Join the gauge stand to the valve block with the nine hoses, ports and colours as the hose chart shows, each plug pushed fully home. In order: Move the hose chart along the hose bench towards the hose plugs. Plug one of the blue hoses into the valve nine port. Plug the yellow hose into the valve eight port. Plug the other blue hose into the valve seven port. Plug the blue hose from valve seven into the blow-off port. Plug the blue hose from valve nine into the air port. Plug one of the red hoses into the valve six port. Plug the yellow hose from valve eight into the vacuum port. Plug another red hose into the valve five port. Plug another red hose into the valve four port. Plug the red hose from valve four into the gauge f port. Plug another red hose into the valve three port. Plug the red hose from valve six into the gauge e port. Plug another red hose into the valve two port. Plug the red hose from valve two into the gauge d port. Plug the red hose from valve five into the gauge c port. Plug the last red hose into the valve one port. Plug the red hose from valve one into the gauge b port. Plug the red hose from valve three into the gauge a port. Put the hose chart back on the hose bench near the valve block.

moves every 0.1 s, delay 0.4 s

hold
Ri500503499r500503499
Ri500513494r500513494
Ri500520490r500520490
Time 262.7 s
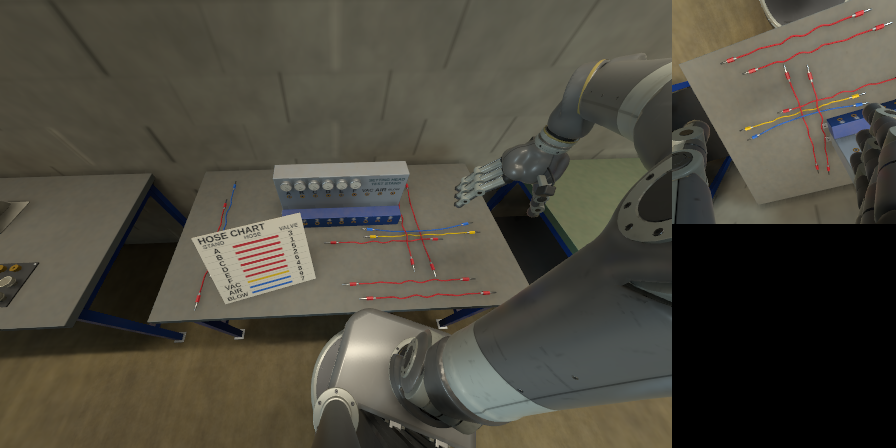C556 R606614345500600500405500532152t500408676i530590678m500590678r470590678e555521264 E518556

Ri500528482r500528482
Ri500522485r500522485
Ri500515489r500515489
Ri500507494r500507494
hold
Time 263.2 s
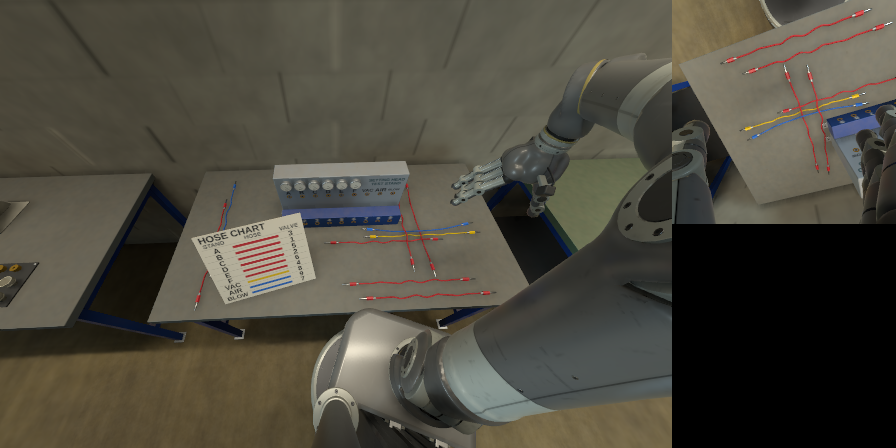C556 R606614345500600500405500532152t500408676i530605671m500590678r470605671e555521264 E518556

Rt500501500i500501499m500499500r500501499
R495501502500501499500t500509500m500491500
R486503506499503499500t500512500m500488500
R475506510499506498500t500511500m500489500
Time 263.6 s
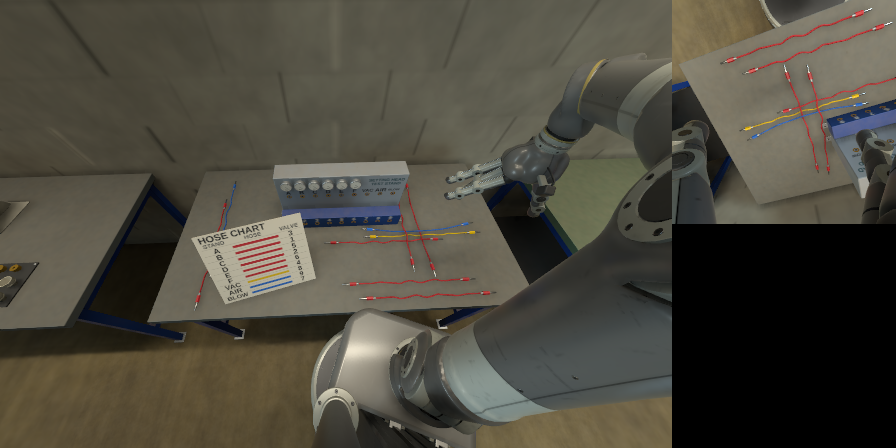C556 R606614345500600500405500532152t500407676i530623659m500590678r470623659e555521264 E518556

R466509513499508496500t500509499m500490499
R456510516498509495500t500508499m500489499
R448512519497511495500t500507500m500489500
R443514520497512495500t500507500m500488500
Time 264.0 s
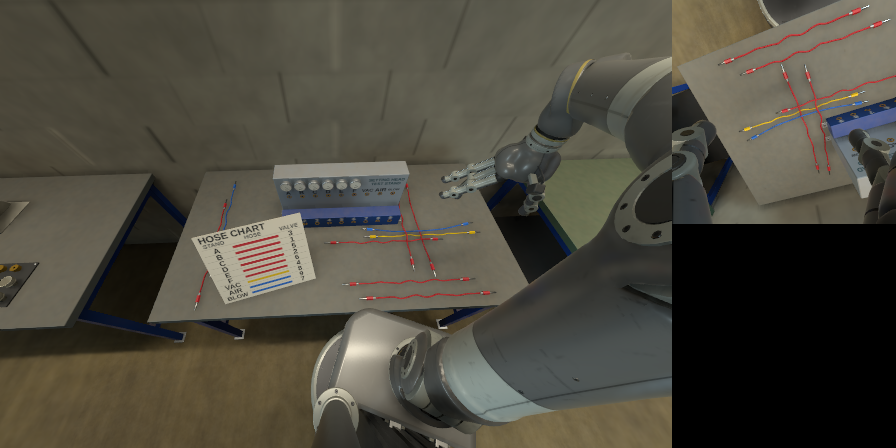C556 R602615347501600499406501535140t500417677i530622659m500580679r470623659e554521264 E518557

R442514519497513495500t500507500m500488500
R442513517497513495500t500508500m500488500
R441512516497513496500t500508500m500488500
R440511514496513496500t500508500m500488499
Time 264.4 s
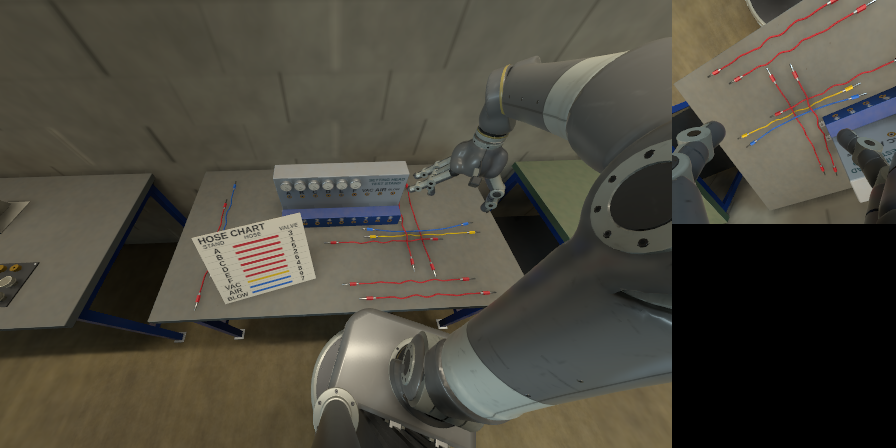C556 R582620354508600495413510549118t500425676i530623659m500567678r470623659e552521266 E518557

R440511512496513496500t500509500m500488494
R440511512496513496500t500509499m500488488
R440510511496513497500t500510500m500487484
R440509510496514498500t500510500m500489488
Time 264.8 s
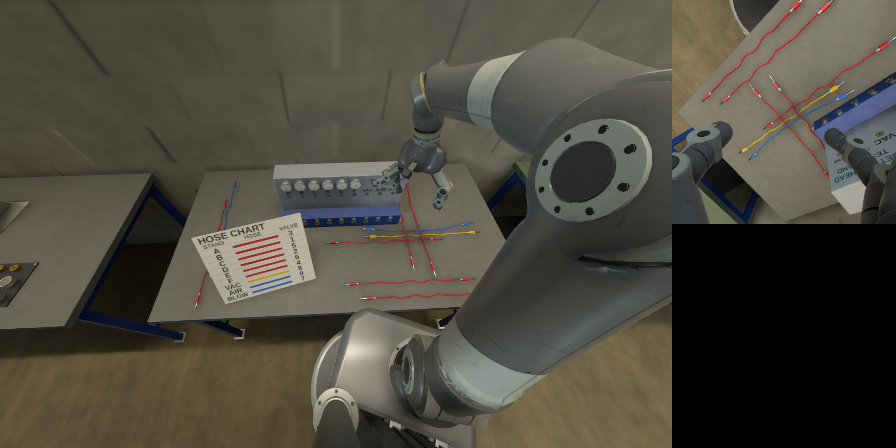C556 R556625362514598487426519565096t500434676i530623659m500553678r470623659e549523276 E518556

R440509509496514498500t500510499m500489493
R440508508495514498500t500511493m500490498
R440508507495514498500t500512488m500494499
R440508506496514498500t500512484m500495500
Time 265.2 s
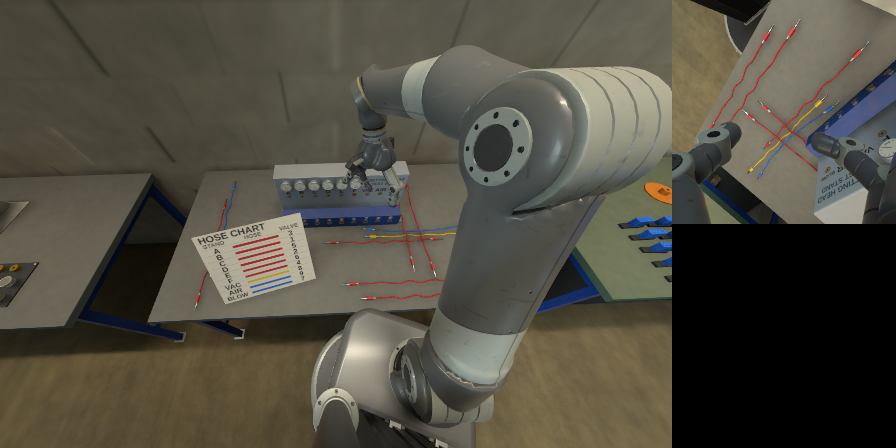C556 R529630366517596477443528577069t500443676i530623659m500536664r470623659e543529291 E518556

R440508504496514499500t500512487m500496500
R440508504496514500500t500509492
R440508504496514500500t500507497
R444507504496514500500t500506500
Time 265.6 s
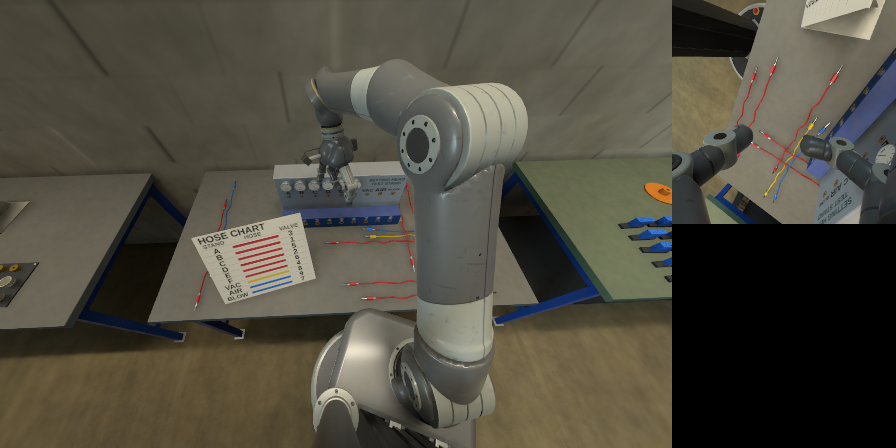C557 R502633370515593467462537585044t500458668i530623659m500526660r470623659e533538305 E518556

R451506503497512500500t500505501
R460504502498510501500t500502501m500499500
R469503502498508501500t500504499i500500499m500494498r500500499
R477502502499506501500t500504500i500502498m500501500r500502498
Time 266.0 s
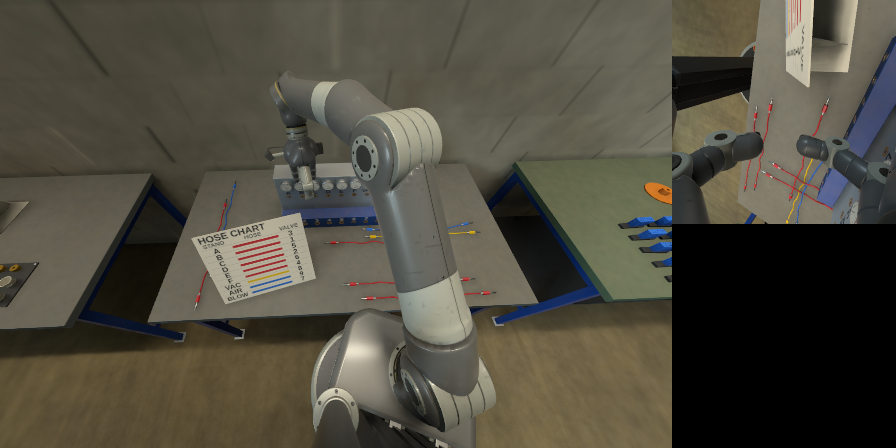C556 R475637371509590458482543589030t500469657i530623659m500522660r470623659e520551317 E518556

R484502501499504501500t500504499i500501499m500496498r500501499
R491501500t500502501i500505496m500503501r500505496
Rt500501500
hold
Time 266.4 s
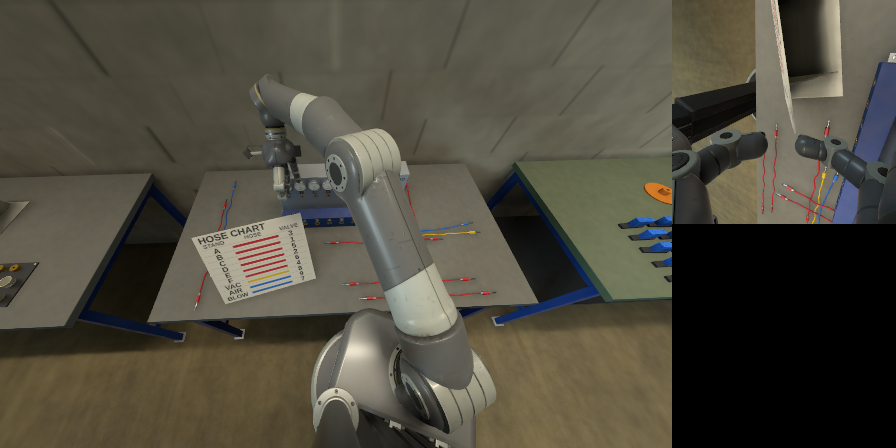C556 R458639372504589454495546588023t500473658i530621660m500519659r470621660e511563322 E518557

hold
B501500502
B504500512
B510500529
